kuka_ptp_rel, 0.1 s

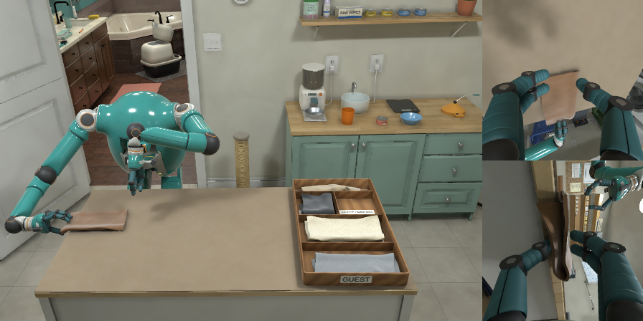R joints 58 46 -13 53 140 -90 -98, 570 -214 801, 3 100 5, -1 -5 100, 20, tips 0 -19 145, 12 18 147, -12 19 147. L joints 107 52 -51 108 -101 101 73, 536 73 934, 30 -8 -95, 95 -4 30, 39, tips 0 28 146, 12 -27 147, -12 -27 147. Torso joints 358. Base. Camera 2015 549 1878, -87 -3 -48, -2 100 -3

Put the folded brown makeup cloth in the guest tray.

R: GRIP(12.8)
R: SET_thumb({thumb_x 0.0, thumb_y 2.1, thumb_z -0.1})
R: SET_index({index_x 0.0, index_y -2.2, index_z 0.0})
R: SET_middle({middle_x 0.0, middle_y -2.2, middle_z 0.0})
L: GRIP(38.8)
